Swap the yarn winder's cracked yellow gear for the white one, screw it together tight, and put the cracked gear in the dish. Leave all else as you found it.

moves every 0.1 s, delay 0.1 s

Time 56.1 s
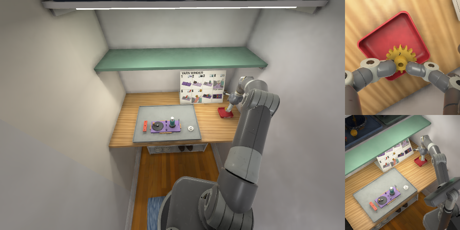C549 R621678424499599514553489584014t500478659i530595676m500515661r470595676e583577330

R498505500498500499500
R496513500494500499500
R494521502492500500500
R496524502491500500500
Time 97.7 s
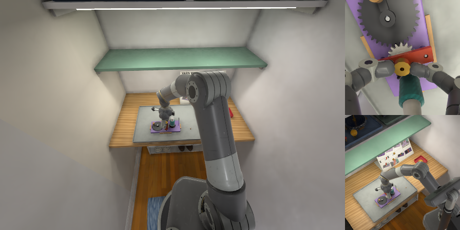C549 R487681386500600500539500592021t500476657i530606670m500520659r470606671e525551318

R499500501500522500500t500499500i500505497m500500499r500505497
R500500501500504500500t500498500m500502500
R500500501500490500500t500497500m500503500
R500500500500473500500t500496500m500504500e511502505
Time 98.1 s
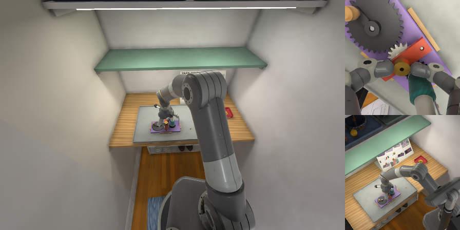C549 R487681386500600500562500579024t500475658i530610668m500522659r470610669e521550317

R500500500500457499500
R500500500500448500500i500505497r500505497
R500500500500446500500t500503500i500514489m500500501r500514489
R501500500500446500500t500505500m500496501
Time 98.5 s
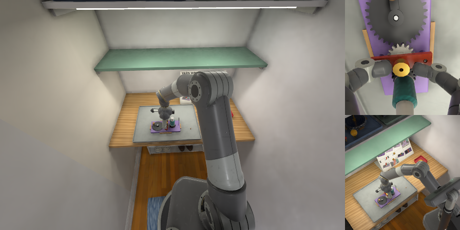C549 R487681386500600500500500600030t500472657i530614666m500525659r470614666e527551319

R500500499500446500500
R500500499500460500500t500501500m500499500
R500500500500478500500t500502499i500502498m500498498r500502498
R500500501499496500500t500503498i500497502m500495497r500498502
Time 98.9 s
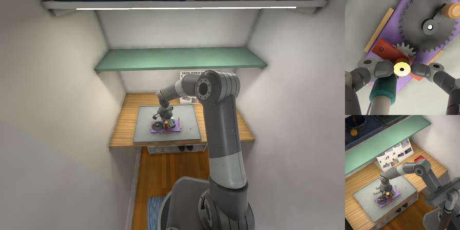C549 R487681386500600500437499578024t500475658i530621660m500523660r470621660e533552321

R500499501499509500500t500505497i500493505m500493496r500494505
R500499500500526500500t500506497i500493506m500493497r500492506
R500499500500544500500t500506498i500496503m500493498r500492506
R500499500500553500500t500506498i500498501r500493505
